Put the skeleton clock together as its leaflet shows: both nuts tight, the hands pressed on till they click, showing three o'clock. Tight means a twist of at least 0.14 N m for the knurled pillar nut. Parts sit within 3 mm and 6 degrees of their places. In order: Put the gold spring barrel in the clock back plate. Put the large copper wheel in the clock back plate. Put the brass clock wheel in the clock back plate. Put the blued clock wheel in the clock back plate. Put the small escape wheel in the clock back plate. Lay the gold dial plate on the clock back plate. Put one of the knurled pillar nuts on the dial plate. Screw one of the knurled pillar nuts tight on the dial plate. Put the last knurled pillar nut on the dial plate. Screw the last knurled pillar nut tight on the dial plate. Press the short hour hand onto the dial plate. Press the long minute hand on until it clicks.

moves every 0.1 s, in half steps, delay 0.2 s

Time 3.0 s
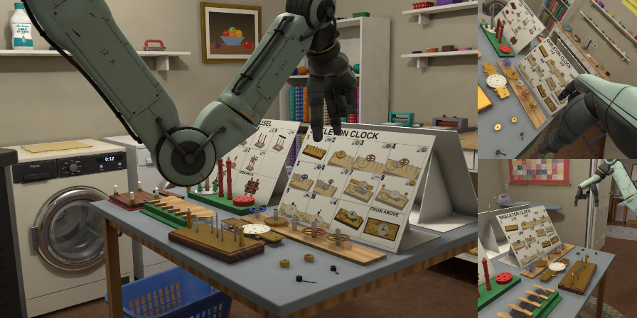C510 R542529500505600500550497587068t520495649i520612651m508553590r487548580e476534459

R470562593491504482500t500510500i500490496
R470562593492504481500t500509497i500489490
R473564594493502478500t500510491i501490485
R475566594491504476500t501510485i502491484
R477566593490504478500t502510483i502491490
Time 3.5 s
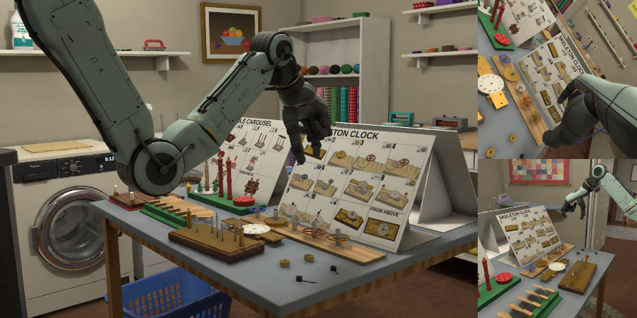C510 R535545524520598491552497586044t520511648i520596643m508553590r487548580e461540467

R474566592490502478500t502508488i502490496
R473566594490502478500t501508494i501490499
R473566594491504479500t500509498i500495500
R474566595494504479500t500508499i500496499
R475568594492502481500t500506500i500498500
